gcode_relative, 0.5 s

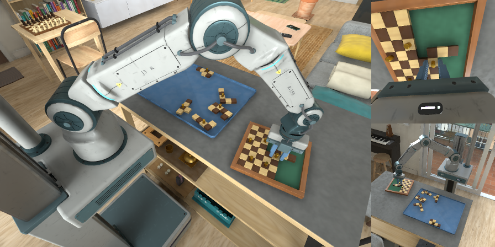R 449 -446 38, 0 0 -100, 18 -98 0, 25. Base. Camera -40 -448 637, 50 44 -74, 64 -77 -3

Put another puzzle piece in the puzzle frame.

G91 G1 X-0.3 Y7.6 Z32.7 A0.0 B0.0 C1.8 S25.5
